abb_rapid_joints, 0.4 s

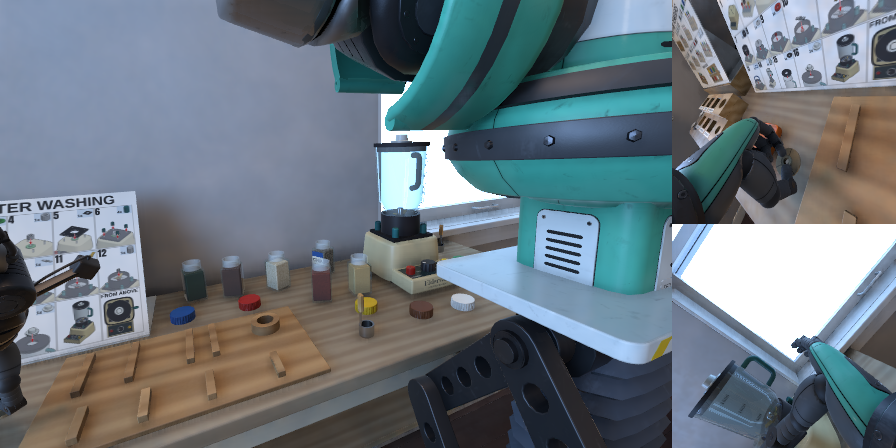R joints 56 98 -99 128 -86 -42 -116, 419 -271 252, 57 82 0, 82 -57 0, 96, tips 15 -33 109, 21 127 110, 4 127 112, -12 127 108, -30 122 87. L joints 25 103 -77 97 25 -25 110, 279 647 26, 0 0 -100, -62 -78 0, 6, tips 18 -29 107, 19 -56 108, 6 -45 64, -10 -42 58, -22 -41 52. Torso joints 331. Base. Camera -214 372 343, 90 -36 -24, -38 -92 -3
T_ROB_R: MoveAbsJ [56.2,97.7,-99.3,128.3,-85.6,-42.4,-115.7], vmax, fine, tool0;
T_ROB_R: g_MoveTo 96.0;
T_ROB_R: Set_thumb [14.9,-33.1,109.5];
T_ROB_R: Set_index [20.9,126.7,110.1];
T_ROB_R: Set_middle [4.3,127.0,111.6];
T_ROB_R: Set_ring [-12.3,127.2,107.7];
T_ROB_R: Set_little [-29.8,122.4,86.6];
T_ROB_L: MoveAbsJ [25.5,103.3,-77.5,97.4,24.6,-24.7,110.4], vmax, fine, tool0;
T_ROB_L: g_MoveTo 6.4;
T_ROB_L: Set_thumb [17.6,-29.2,107.2];
T_ROB_L: Set_index [18.9,-56.3,107.9];
T_ROB_L: Set_middle [6.5,-44.9,64.1];
T_ROB_L: Set_ring [-10.4,-41.8,57.7];
T_ROB_L: Set_little [-21.7,-40.9,52.4];
Set_torso [331.0];
Set_base [0.0,0.0,0.0];

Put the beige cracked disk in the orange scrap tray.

T_ROB_R: Set_thumb [15.6,-33.2,109.5];
T_ROB_R: Set_index [21.0,126.9,109.5];
T_ROB_R: Set_middle [4.3,126.4,111.9];
T_ROB_R: Set_ring [-12.2,127.0,107.7];
T_ROB_R: Set_little [-29.8,122.5,86.7];
T_ROB_L: MoveAbsJ [23.6,101.5,-75.1,90.7,33.9,-24.2,105.8], vmax, fine, tool0;
T_ROB_L: g_MoveTo 0.0;
T_ROB_L: Set_thumb [17.4,-30.8,105.3];
T_ROB_L: Set_index [19.7,-52.0,105.6];
T_ROB_L: Set_middle [6.5,-44.9,64.0];
T_ROB_L: Set_ring [-10.6,-41.9,57.5];
T_ROB_L: Set_little [-21.1,-40.1,53.0];
